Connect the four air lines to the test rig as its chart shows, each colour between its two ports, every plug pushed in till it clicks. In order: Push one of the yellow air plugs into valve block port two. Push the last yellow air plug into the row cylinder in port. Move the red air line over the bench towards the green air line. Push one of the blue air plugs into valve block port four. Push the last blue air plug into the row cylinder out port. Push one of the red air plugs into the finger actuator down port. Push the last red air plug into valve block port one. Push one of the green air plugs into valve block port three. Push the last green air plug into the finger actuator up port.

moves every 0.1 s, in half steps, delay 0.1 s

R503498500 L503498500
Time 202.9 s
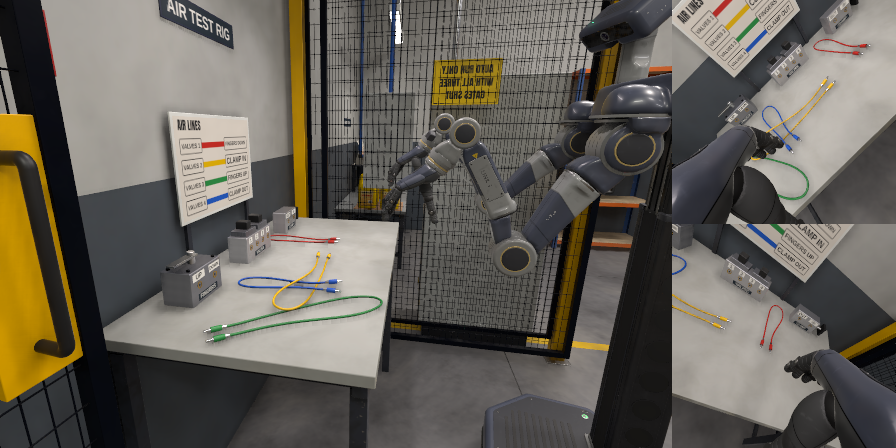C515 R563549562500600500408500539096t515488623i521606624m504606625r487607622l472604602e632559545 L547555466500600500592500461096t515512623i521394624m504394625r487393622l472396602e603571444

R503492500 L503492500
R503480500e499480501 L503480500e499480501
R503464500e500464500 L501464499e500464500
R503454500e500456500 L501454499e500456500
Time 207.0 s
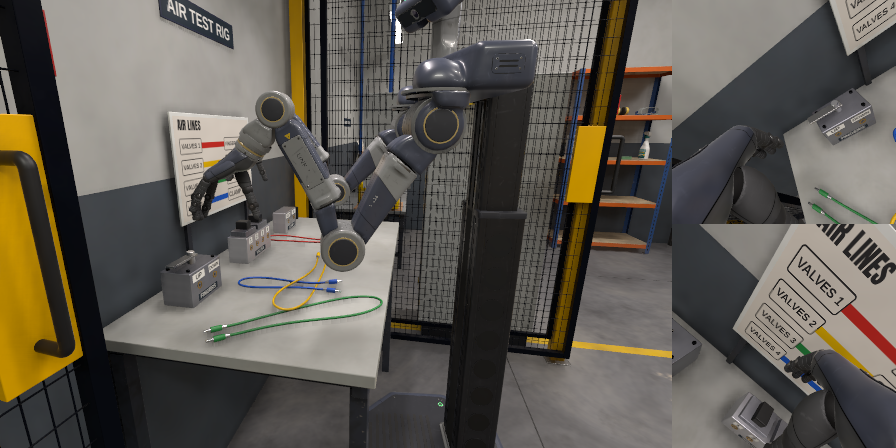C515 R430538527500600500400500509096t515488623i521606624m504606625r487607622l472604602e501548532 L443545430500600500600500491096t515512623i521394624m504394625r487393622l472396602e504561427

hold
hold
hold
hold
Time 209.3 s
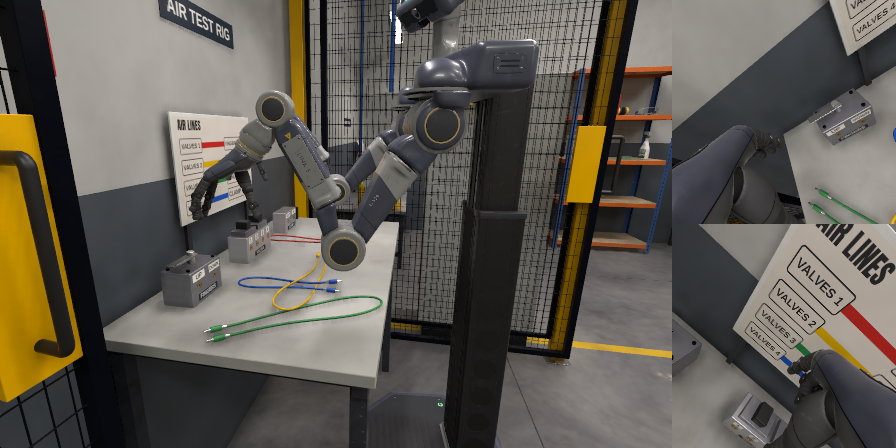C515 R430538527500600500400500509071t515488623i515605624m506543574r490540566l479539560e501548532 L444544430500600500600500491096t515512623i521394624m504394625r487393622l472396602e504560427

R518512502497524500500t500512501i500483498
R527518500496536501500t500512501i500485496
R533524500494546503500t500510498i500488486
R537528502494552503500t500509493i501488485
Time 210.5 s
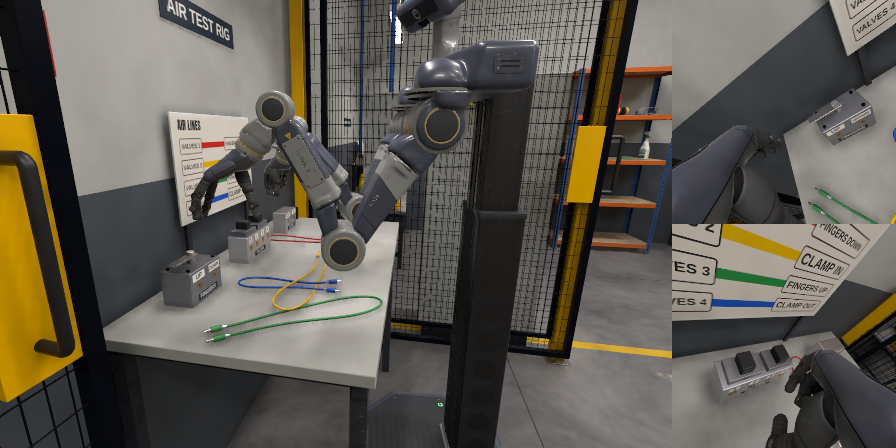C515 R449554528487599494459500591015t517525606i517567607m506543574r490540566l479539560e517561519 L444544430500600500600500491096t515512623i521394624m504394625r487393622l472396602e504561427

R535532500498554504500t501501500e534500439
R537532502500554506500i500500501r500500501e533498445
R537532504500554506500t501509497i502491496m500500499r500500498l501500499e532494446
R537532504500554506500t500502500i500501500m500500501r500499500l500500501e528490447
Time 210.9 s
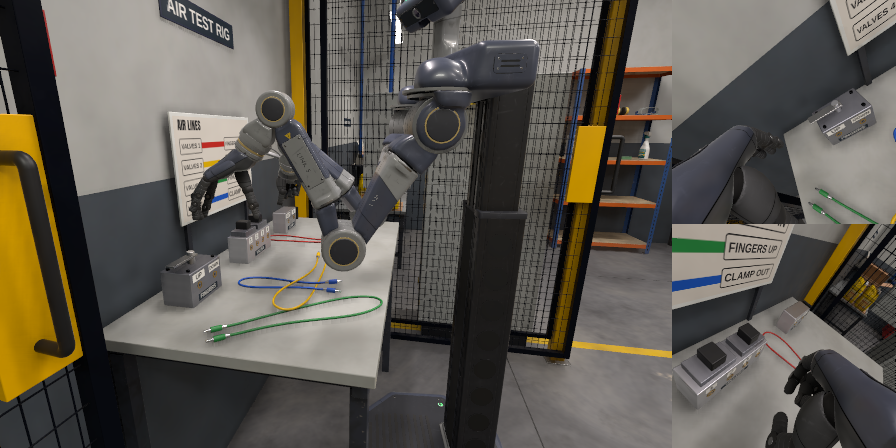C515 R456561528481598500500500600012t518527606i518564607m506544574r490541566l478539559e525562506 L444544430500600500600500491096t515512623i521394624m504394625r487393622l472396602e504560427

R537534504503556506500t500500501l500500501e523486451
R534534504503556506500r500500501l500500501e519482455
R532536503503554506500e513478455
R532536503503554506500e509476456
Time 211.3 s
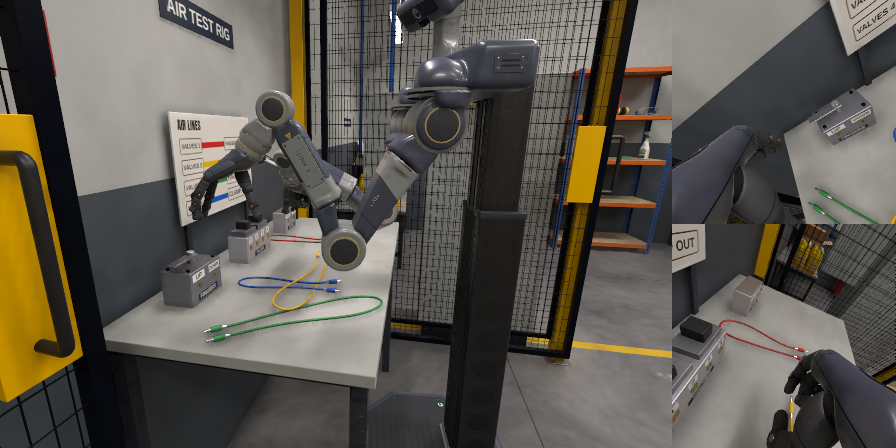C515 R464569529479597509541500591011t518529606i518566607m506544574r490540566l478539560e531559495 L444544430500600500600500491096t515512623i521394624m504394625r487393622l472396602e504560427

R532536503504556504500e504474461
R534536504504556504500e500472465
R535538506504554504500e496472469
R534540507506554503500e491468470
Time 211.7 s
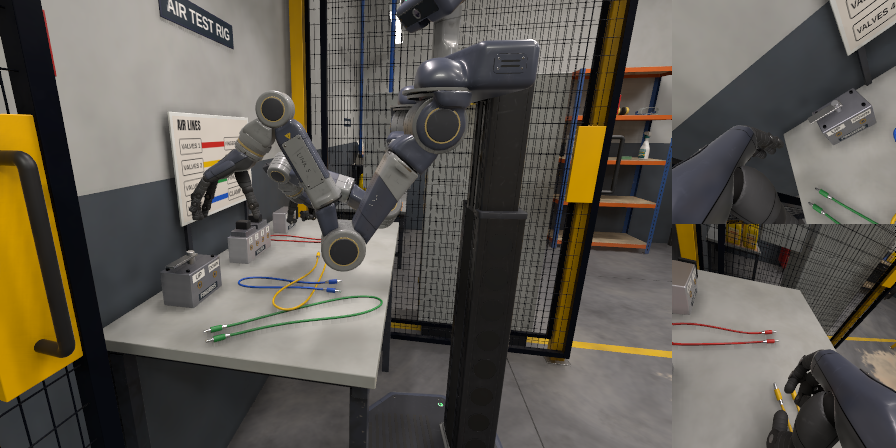C515 R471577530481596521574500567011t518528606i518566607m506544574r490540566l479539560e532554486 L444544430500600500600500491096t515512623i521394624m504394625r487393622l472396602e504560427

R534540507506556503500e482458468
R534544507506556503500e476450468
R532548508506554503500e469450475
R532552511507552502500e462456486
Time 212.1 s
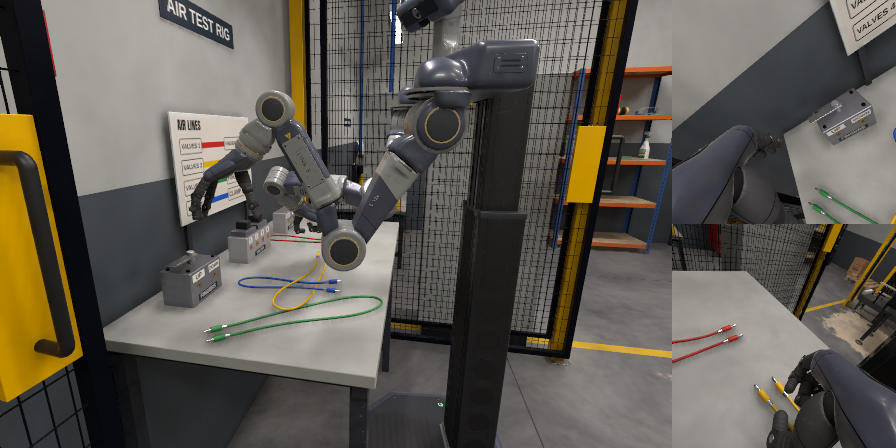C515 R478587532490594531595500531011t518528606i518566607m506544574r490540566l479539560e530545479 L444544430500600500600500491096t515512623i521394624m504394625r487393622l472396602e504560427

R532556514506548500500e459464497
R523552517504534502500e464476506
R513542518501520501500e471486510
R505524512500510500500e480492508
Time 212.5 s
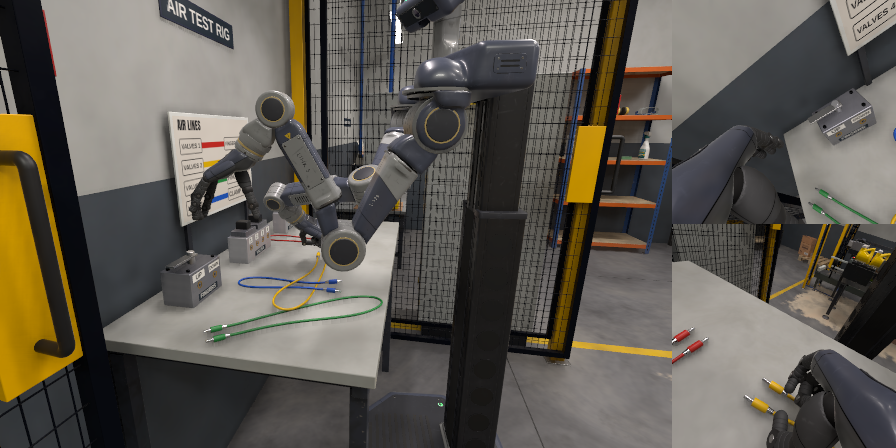C515 R484599535500593537600500501011t518528606i518566607m506544574r490540566l479539560e522538478 L444544430500600500600500491096t515512623i521394624m504394625r487393622l472396602e504560427

hold
hold
hold
hold
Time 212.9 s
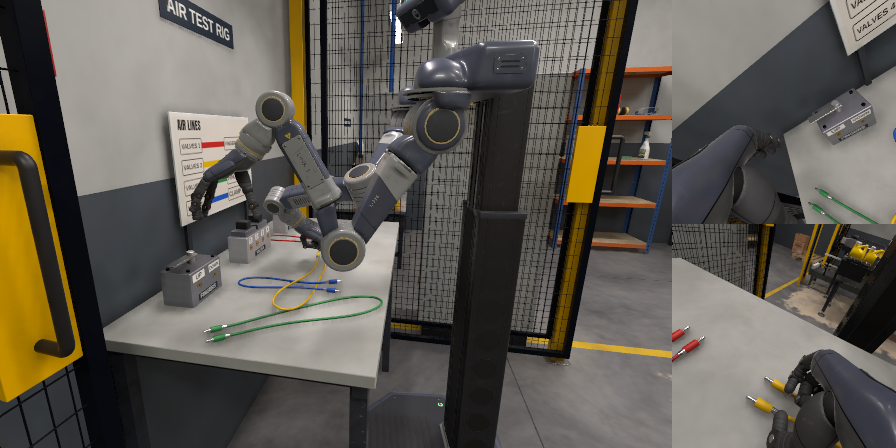C515 R484601536501593537600500498011t518528606i518566607m506544574r490540566l479539560e520537479 L444544430500600500600500491096t515512623i521394624m504394625r487393622l472396602e504561427

hold
R503500503
hold
R503498503
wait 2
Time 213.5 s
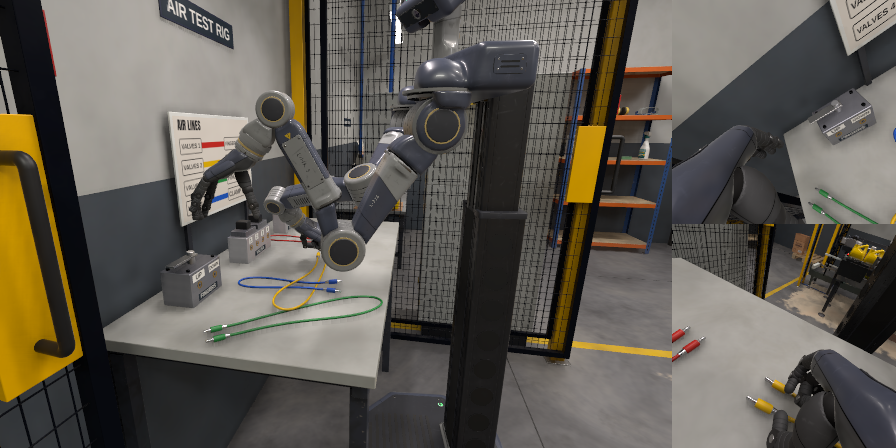C515 R484601536501593537600500498011t518528606i518566607m506544574r490540566l479539560e520537479 L444544430500600500600500491096t515512623i521394624m504394625r487393622l472396602e504561427

hold
R505520512500502500500
R506538524500506500500
R504536528
R499524523
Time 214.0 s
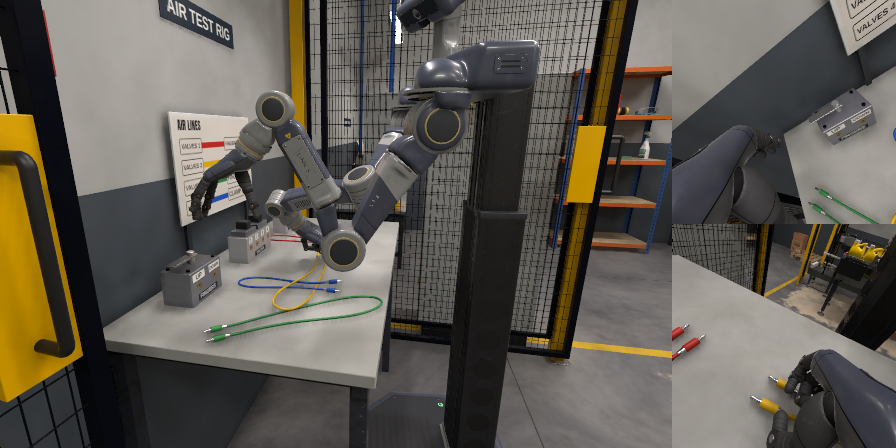C515 R485605539502593537600500496011t518528606i518566607m506544574r490540566l479539560e519539481 L444544430500600500600500491096t515512623i521394624m504394625r487393622l472396602e504561427

R497516514
R497510506501500501500
R496506501
R493502501
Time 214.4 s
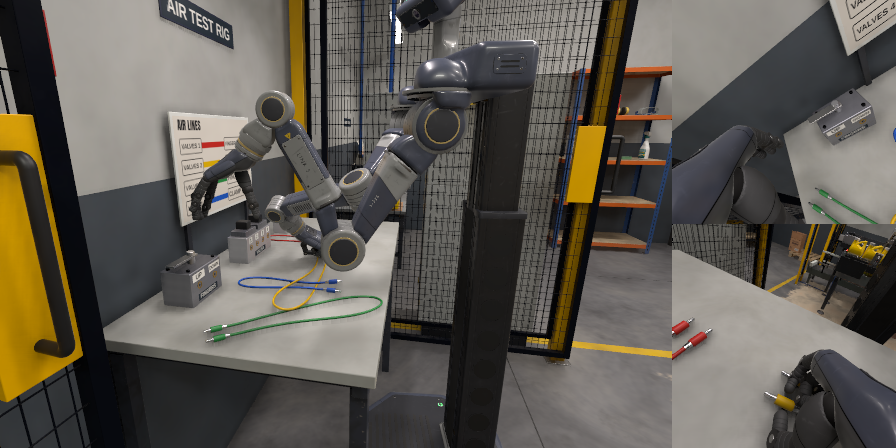C515 R484609542502593537600500495011t518528606i518566607m506544574r490540566l479539560e517541484 L444544430500600500600500491096t515512623i521394624m504394625r487393622l472396602e504561427

R492504500
R492508500
R496510501
R499508501
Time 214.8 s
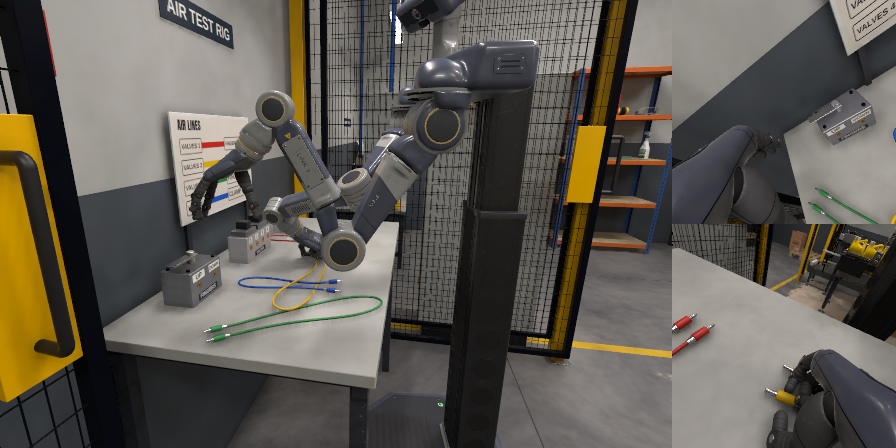C515 R482610542502593537600500495011t518528606i518566607m506544574r490540566l479539560e515541485 L444544430500600500600500491096t515512623i521394624m504394625r487393622l472396602e504561427

R501504501
hold
Ri500499501
Rt499499501
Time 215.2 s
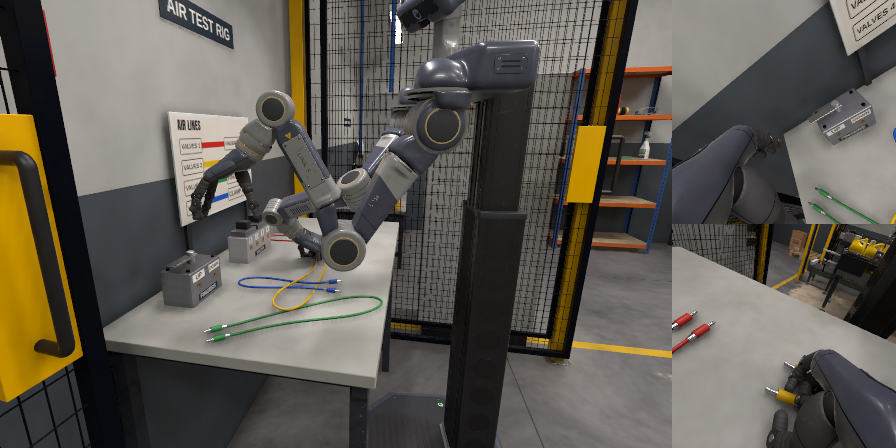C515 R481611542502593538600500495011t518529606i518566607m506544574r490540566l479539560e515541486 L444544430500600500600500491096t515512623i521394624m504394625r487393622l472396602e504561427

Rt499503501i500496501
R500502500t499505500i500495500
hold
R500504500t500503500i501495500
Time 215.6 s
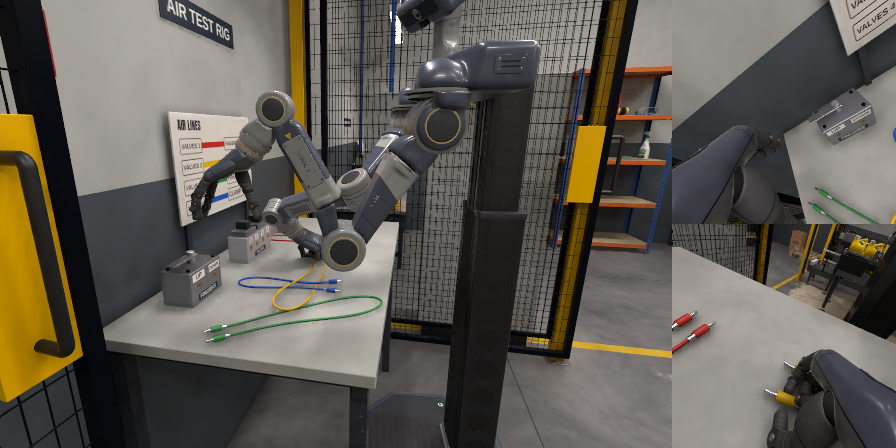C515 R481611542502593538600500495008t518531606i518563608m506544574r490540566l479539560e515541486 L444544430500600500600500491096t515512623i521394624m504394625r487393622l472396602e504561427

Ri501495500
Rt500501501
Rt500501499i500497499
Rt501510494i502490493m500500497r500500498l500501498
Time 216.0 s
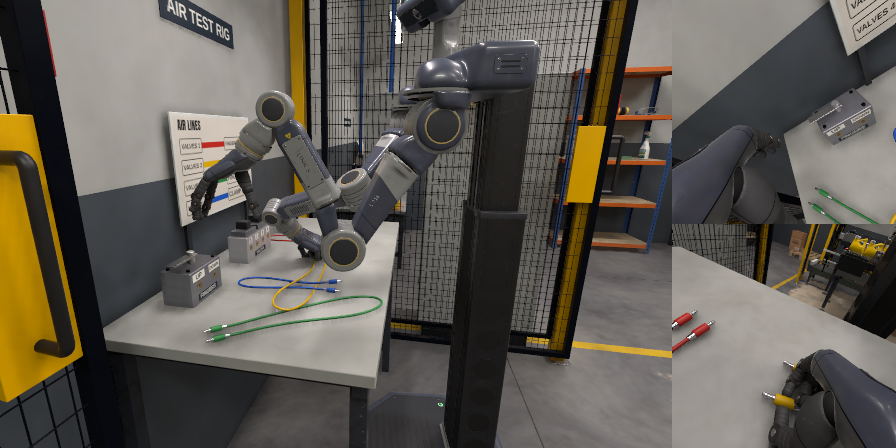C515 R481611542502593538600500495003t518533606i519559608m506544574r490540566l479539560e515541486 L444544430500600500600500491096t515512623i521394624m504394625r487393622l472396602e504561427

Rt502519489i504482488r500500497l501500497
Rt502521487i504481487m500500497r500500497l501501497
R503498500t502516491i503484491m500500497r500500497l501501497
R501488501500498500500t502518491i504483491m500500497r500500497
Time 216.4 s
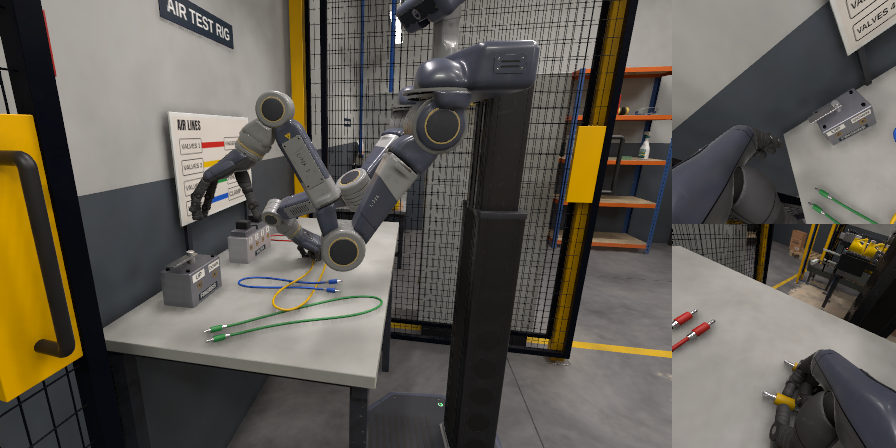C515 R481611542502593537600500495000t518535604i519557606m506544571r490540563l479539557e515541486 L444544430500600500600500491096t515512623i521394624m504394625r487393622l472396602e504561427

R500474503500494500500t502514493i503486493m500500497r500500497l500500498e500488492
R490464501500484503500t501510495i502490495m500500497r500500497l500500498e508486482
R482462498500472506500t501509495i502491495m500500497l500500498
R475466499501462507500m500500497r500501497l500501498
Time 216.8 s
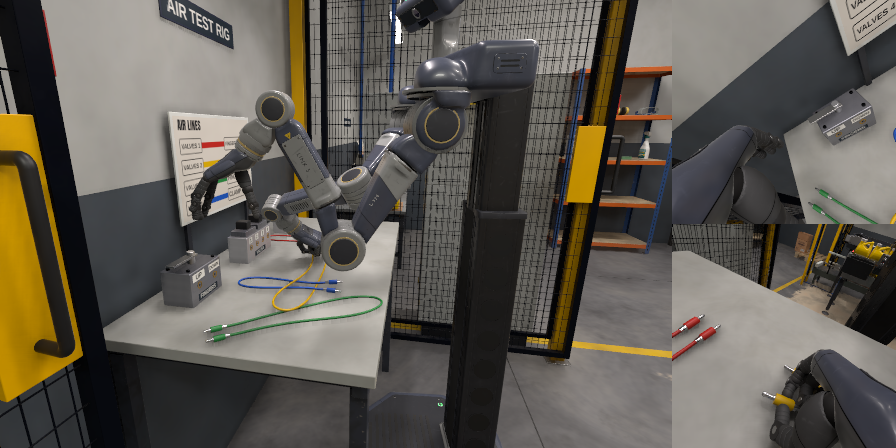C515 R480607542499593537600501501000t518535606i519557607m506544568r490540560l479540554e516539484 L444544430500600500600500491096t515512623i521394624m504394625r487393622l472396602e504560427

R470472500502456509500m500500497l500501498
R469480502501452510500
R467486500500452508500m500501498r499501499l500501499e535508484
R466490499500452508500
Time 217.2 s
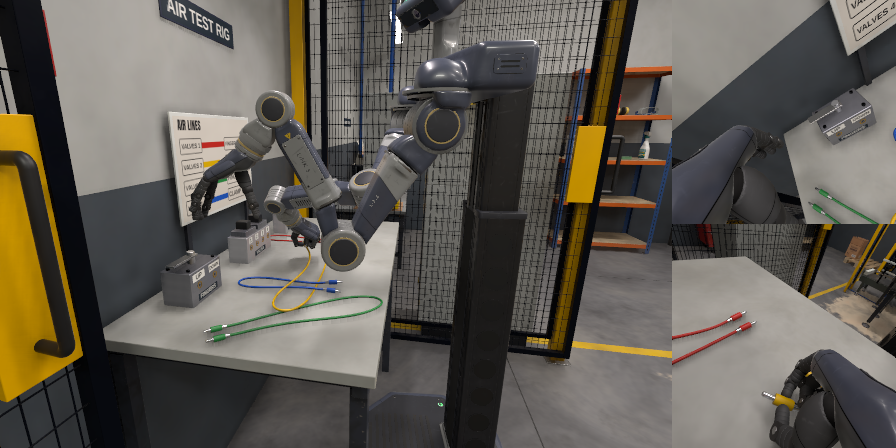C515 R472601541481592534594507533000t518535606i519557607m506544564r490541557l478541552e524541479 L444544430500600500600500491096t515512623i521394624m504394625r487393622l472396602e504561427

R466494499497452508500
R467496500497452508500r500501499
R466496501495454510500
R464498503495454510500r500501499e520510501
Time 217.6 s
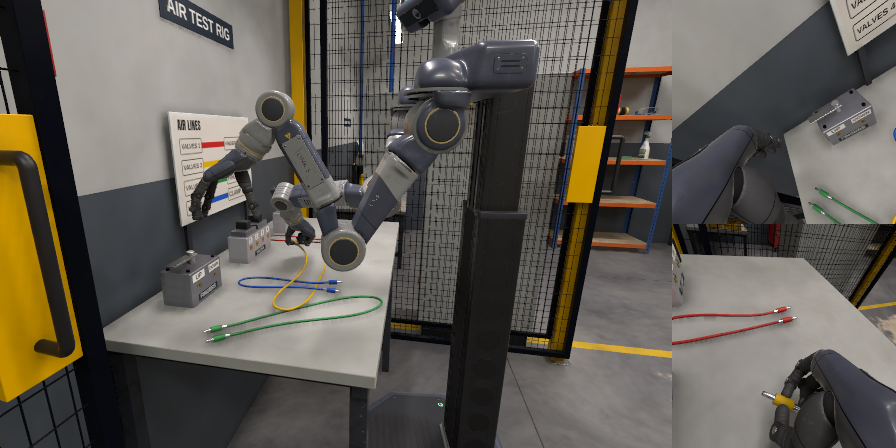C515 R464599540465591523576513564001t518535606i519557607m506545563r490542556l478542551e532544477 L444544430500600500600500491096t515512623i521394624m504394625r487393622l472396602e504560427

R463498504495452507500e513508502
R459500503495452507500t501512493i502489493
R455504504493454507500t500511494i501490494
R453506505493458507500t501513493i502488493
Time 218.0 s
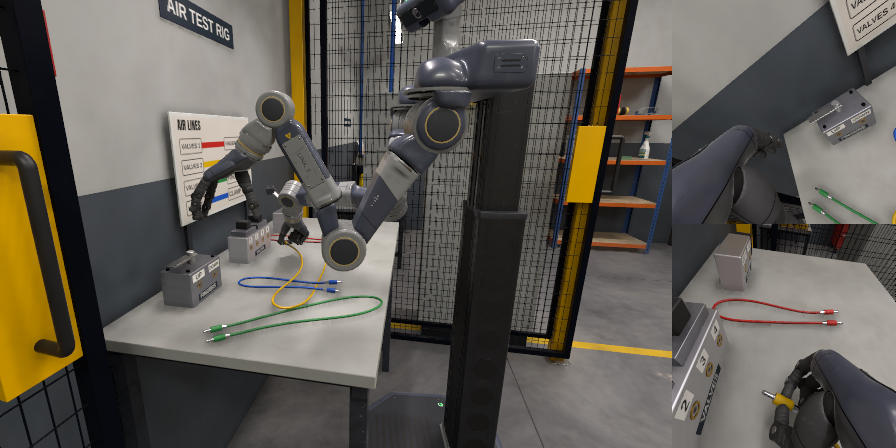C515 R454599540455589505547519586001t519535606i519556607m506545563r490543556l478542551e535546478 L444544430500600500600500491096t515512623i521394624m504394625r487393622l472396602e504560427

R456508505494464505500t501516491i503486491
R462510505497476503500t502518490i504484490
R470512506499488501500t502520488i504482488
R486506505499494501500t502521487i505480486
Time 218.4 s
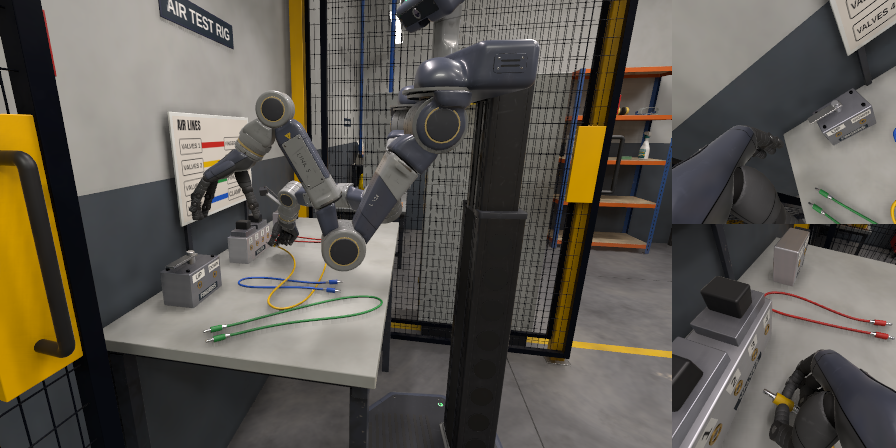C515 R444601540453588489523524594000t519535605i519556607m506545563r490543556l478542551e531548481 L444544430500600500600500491096t515512623i521394624m504394625r487393622l472396602e504560427

R497500503t501519488i504481487
Rt501520487
Rt501516490i504484489m500500499l500500499
Rt500512493i502488492m500501498r500501499
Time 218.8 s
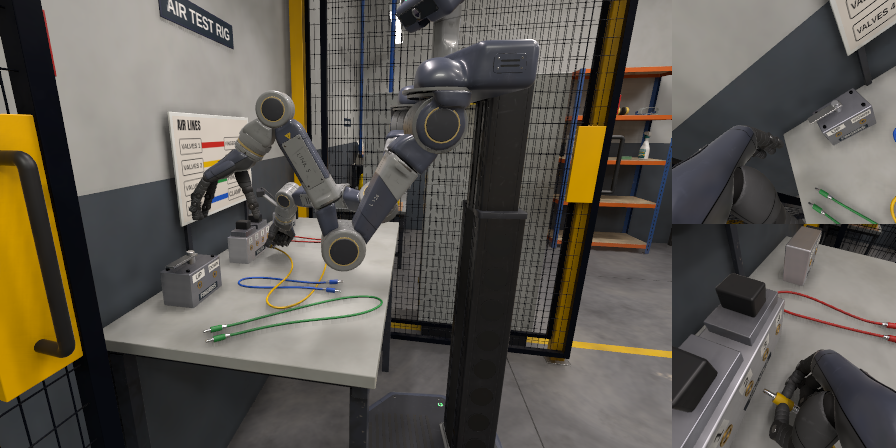C515 R442602541453587487520525595000t519536605i519556607m506545563r490543556l478542551e530548482 L444544430500600500600500491096t515512623i521394624m504394625r487393622l472396602e504560427

Rt500508496i502491495m500501499
hold
Rm500500501
hold
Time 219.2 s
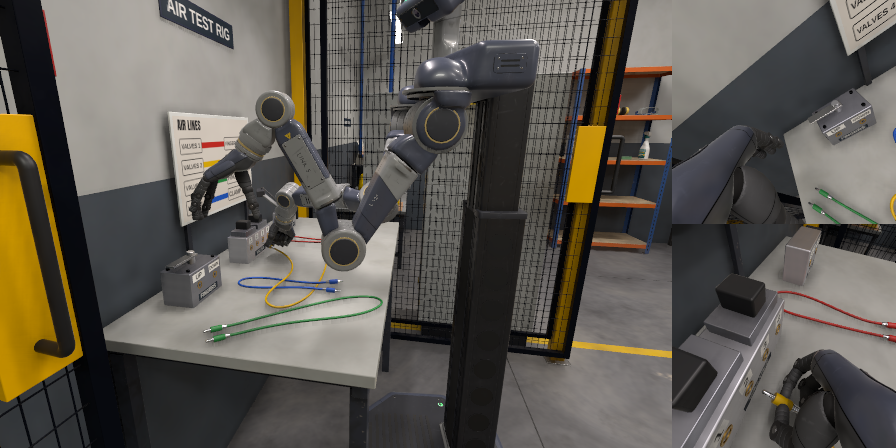C515 R442602541453587487520525595001t518535606i520556608m506546561r490544555l478542550e530548482 L444544430500600500600500491096t515512623i521394624m504394625r487393622l472396602e504560427

hold
hold
hold
hold
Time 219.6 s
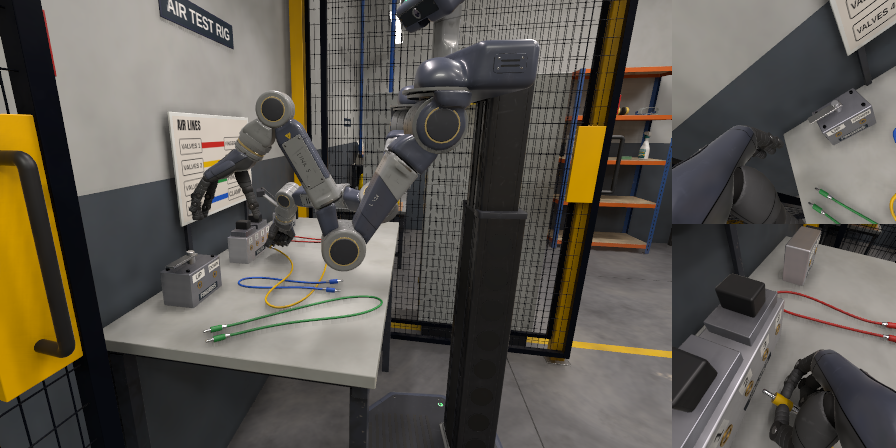C515 R442602541453587487520525595001t518535606i520557608m506546562r490544555l478542550e530548482 L444544430500600500600500491096t515512623i521394624m504394625r487393622l472396602e504560427

hold
hold
hold
hold
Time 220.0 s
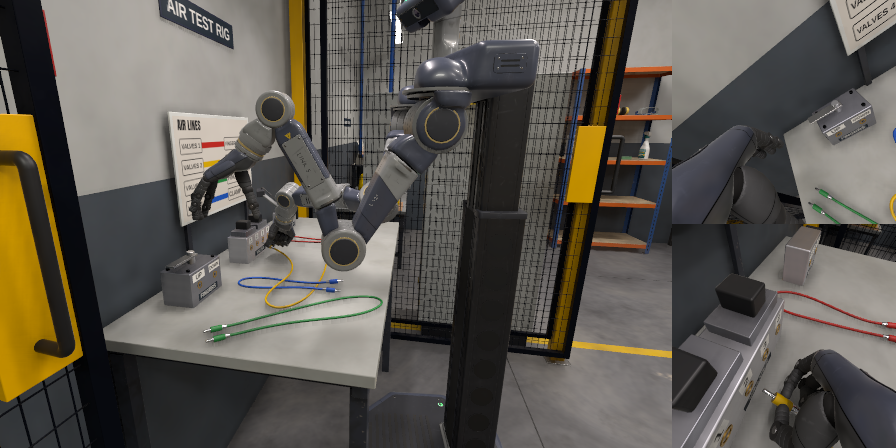C515 R442602541453587487520525595001t518535606i520557608m506546562r490544555l478542550e530548482 L444544430500600500600500491096t515512623i521394624m504394625r487393622l472396602e504560427

R496502498
R490502498
R484502501
R484500504
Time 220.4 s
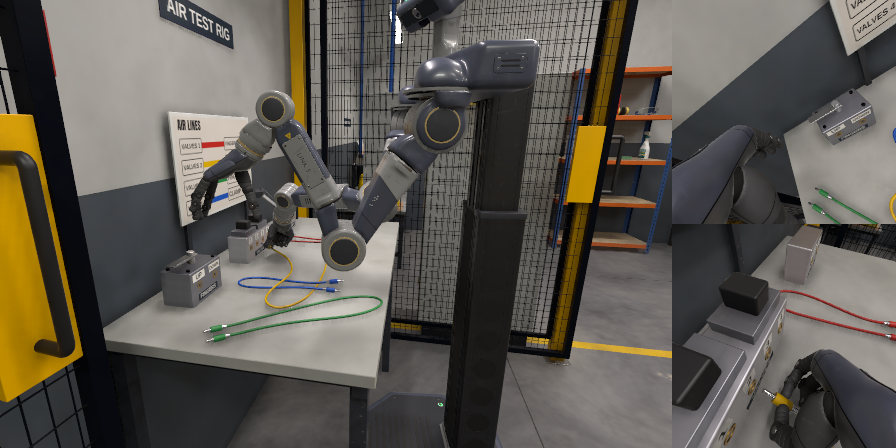C515 R441602540453587487520525595001t518535606i520557608m506546562r490544555l478542550e529548482 L444544430500600500600500491096t515512623i521394624m504394625r487393622l472396602e504560427

R489500502t501511494i501490493r500500501l501500501
R491498502t501510495i501491494
R494496503499500496500
R496496504498498491500
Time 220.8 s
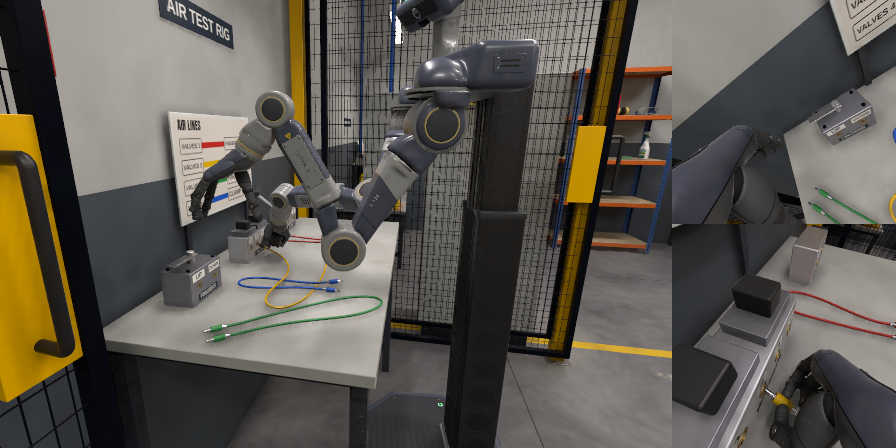C515 R437603541453587487520525595001t519535606i519557607m506546562r490543556l478542551e526548484 L444544430500600500600500491096t515512623i521394624m504394625r487393622l472396602e504560427

R498494504496496484500e463476504
R500492503494494476500t501511495i502490494
R500490503493494471500t501513493i502487492
R500488503494494473500t501515491i501485490
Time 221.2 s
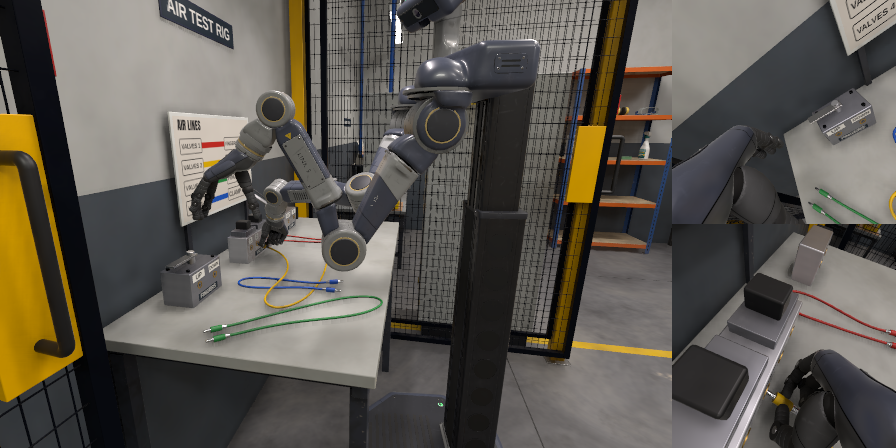C515 R437602541464592484521525594001t518535606i520557608m506546562r490543556l478542551e519543484 L444544430500600500600500491096t515512623i521394624m504394625r487393622l472396602e504560427

R500488503495494474500t502517490i501483488
R501490504495494477500t503519488i503481486
R500494503496496487500t503519489i503482487
R500498503t502517490i503484489r500500499
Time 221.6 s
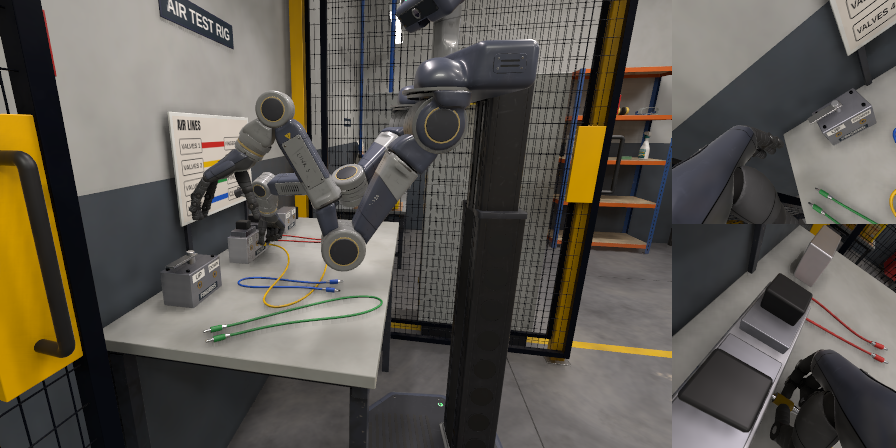C515 R438600541483596479522525594001t518535605i519557607m506546562r490543556l478542551e510538488 L444544430500600500600500491096t515512623i521394624m504394625r487393622l472396602e504560427

R498498504
R496498504t503519488i504482487
R494500503t503521487i504480485
R494500503
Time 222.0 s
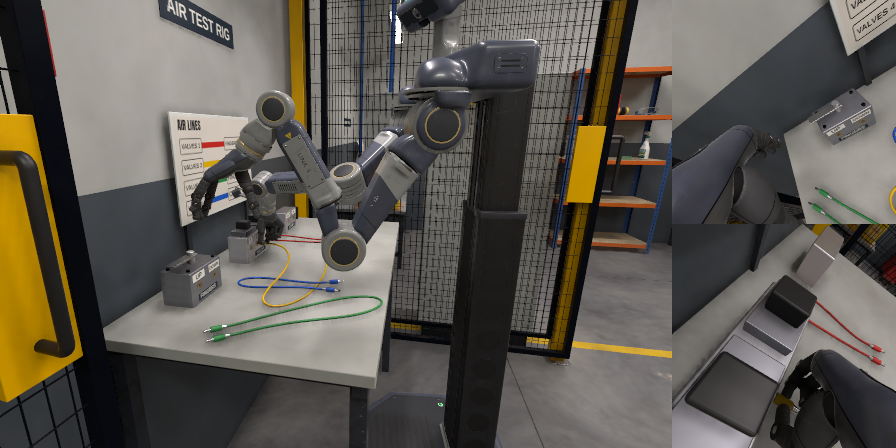C515 R438600541485596478522525594001t518536605i519557607m506546562r490543556l478542551e509537489 L444544430500600500600500491096t515512623i521394624m504394625r487393622l472396602e504560427

R494498503
hold
hold
hold
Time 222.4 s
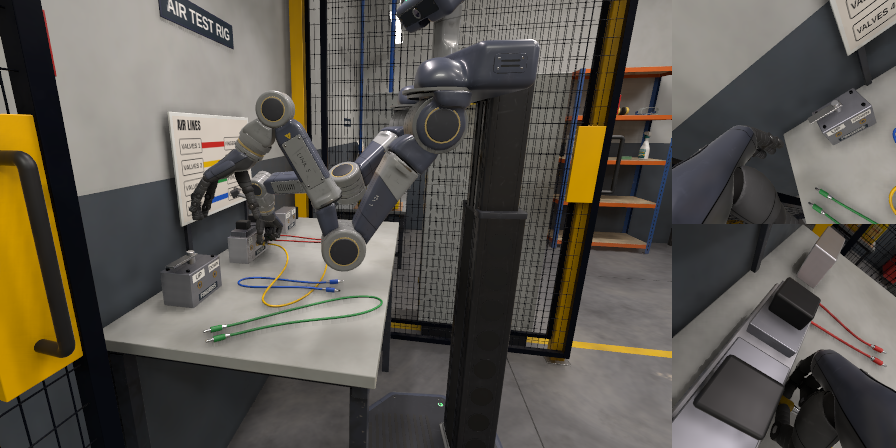C515 R437600541485596478522525594001t518536606i519557608m506546562r490543556l478542551e508537490 L444544430500600500600500491096t515512623i521394624m504394625r487393622l472396602e504560427

R497498503
R493498504
R489498502
R487498504
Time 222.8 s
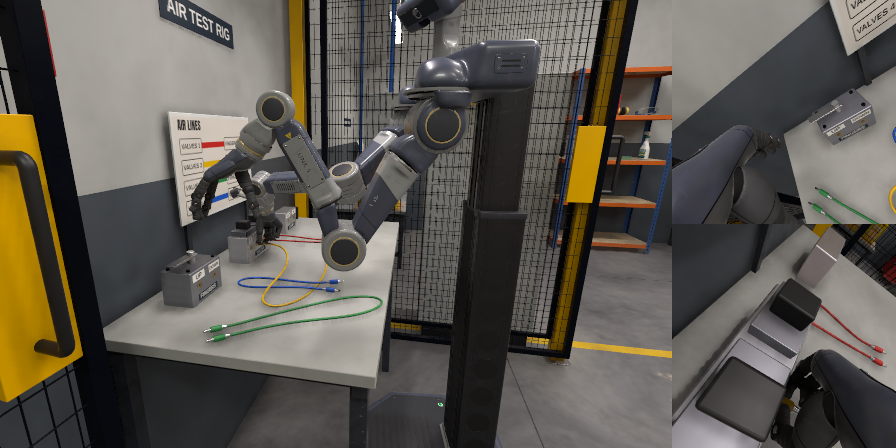C515 R436600542486596478522525594000t517536605i519557608m506546562r490543556l478542551e508537490 L444544430500600500600500491096t515512623i521394624m504394625r487393622l472396602e504560427

R483498505
R481498503
R481498503
R486498502
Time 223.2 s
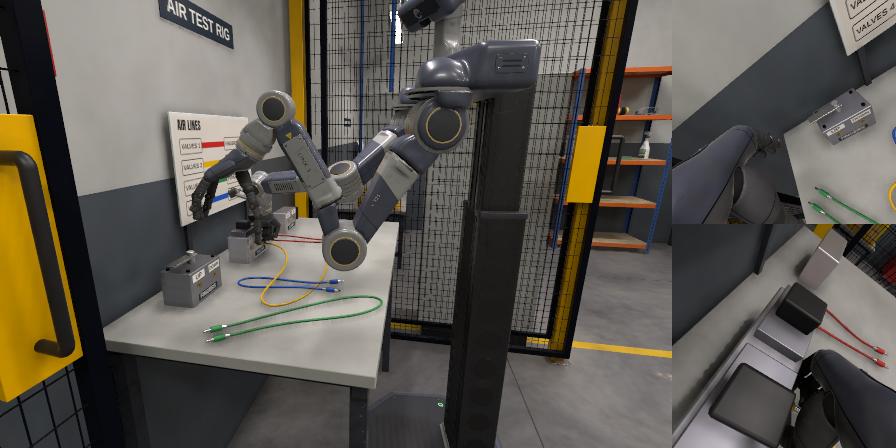C515 R434600542486597478523525594000t516536605i519557608m506546562r490543556l478542551e506536492 L444544430500600500600500491096t515512623i521394624m504394625r487393622l472396602e504560427

R493498501
R500498500
R507498499
R513498496
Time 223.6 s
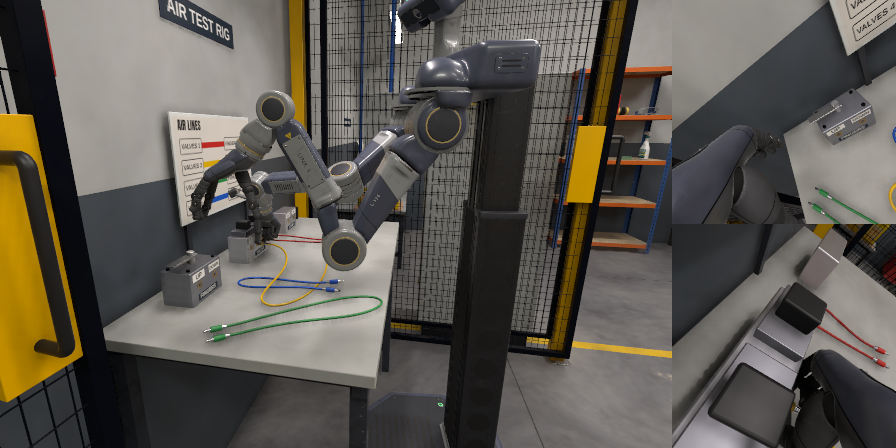C515 R435600542485596478522525594000t516536605i519557608m506546562r490543556l478542551e506537492 L444544430500600500600500491096t515512623i521394624m504394625r487393622l472396602e504560427

R513498496
Rt502518488i504481486
Rt502521486i504479484
hold
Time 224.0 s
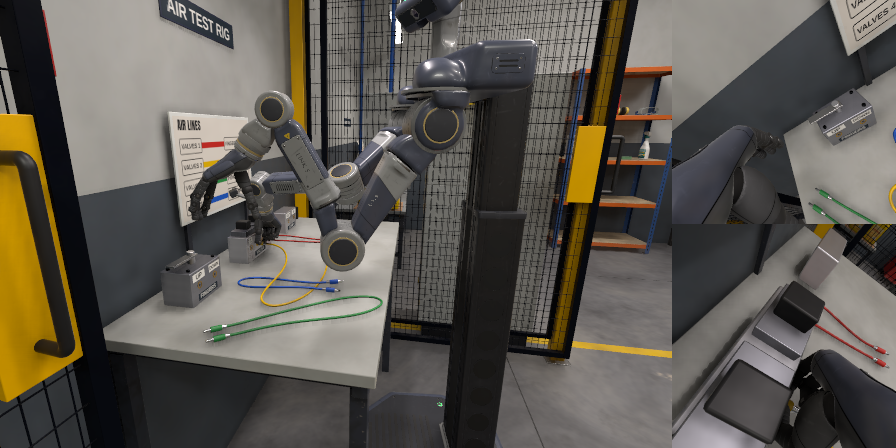C515 R435600542485596478522525594000t518536605i519557608m506546562r490543556l478542551e508537490 L443544430500600500600500491096t515512623i521394624m504394625r487393622l472396602e504560427

Rt501516491i503484489
R507498499t500506497i501494497
R506498500t500499500i500501500e493492501
R506498500t500498500i500502500
R506492500t500496501i499503499
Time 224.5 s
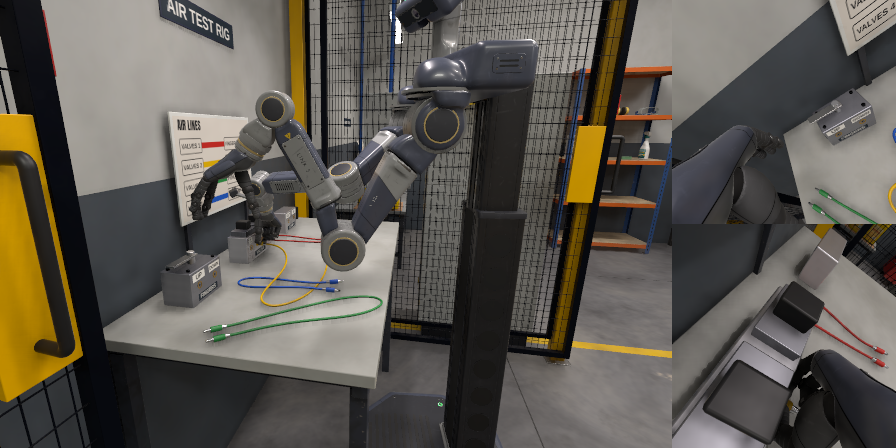C515 R435600542485596478522525594002t518535606i519558608m506546562r490543556l478542551e507536490 L444544430500600500600500491096t515512623i521394624m504394625r487393622l472396602e504560427

R511476498500502500500t500496501i499504500
R520458495500506500500t499494501i498507500m500499505r500498504l501498503
R542440489504516502500t499497500i499505500m500499506l500499502
R562432484507530505500m500498508r500498507l501498505
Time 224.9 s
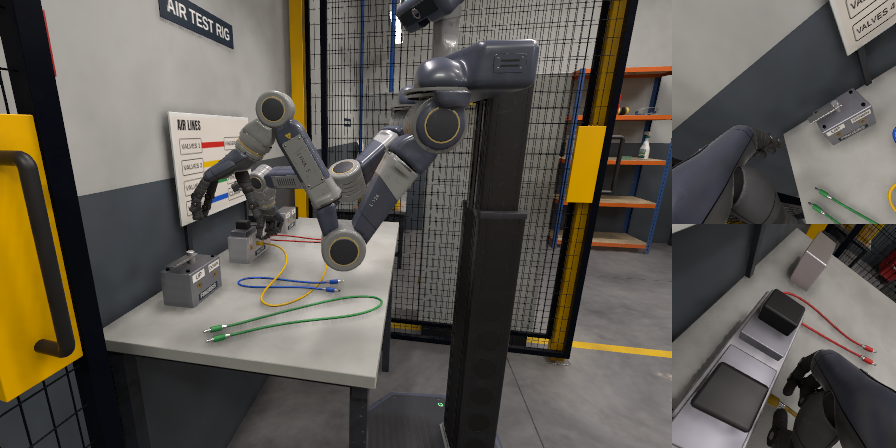C515 R439593541484596479525525594010t518529607i518564608m506545565r490542558l479541552e508535488 L444544430500600500600500491096t515512623i521394624m504394625r487393622l472396602e504560427

R572442480510542505500m500499507r500500504l500499503e540490455
R572462480511548503500r500500504e538492462
R570478482513550502500m500500503l500500502
R567488482513550502500r500500502
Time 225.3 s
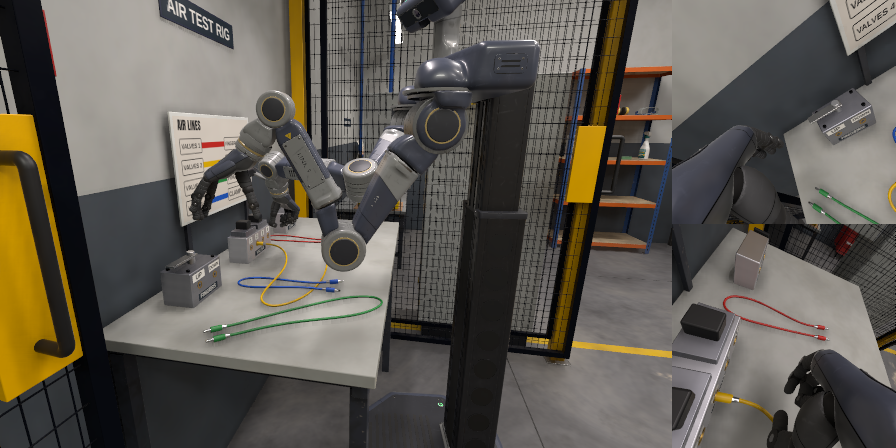C515 R453582537476597493553519583011t517529607i517566608m506543573r490541563l478540556e518533478 L444544430500600500600500491096t515512623i521394624m504394625r487393622l472396602e504561427

R566496483513550499500r500500502l500500502
R566500483514552498500l500500502
R564504481514552498500r500499501e519498488
R566508483513550496500e516494488
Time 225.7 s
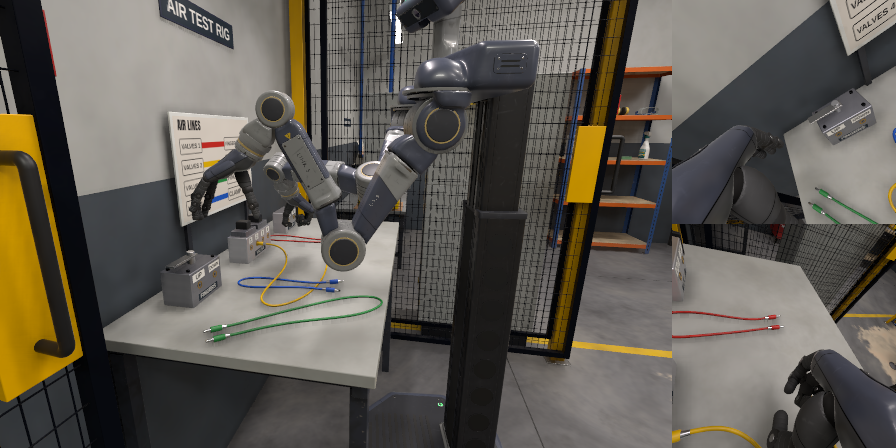C515 R467581534477596512580512559011t517529607i517566608m506543574r490541565l478540559e525535474 L444544430500600500600500491096t515512623i521394624m504394625r487393622l472396602e504560427

R564512484512550495500e508482485
R563516488512550495500e501476486
R561524490512550495500e493472490
R563534494512550492500e487482498
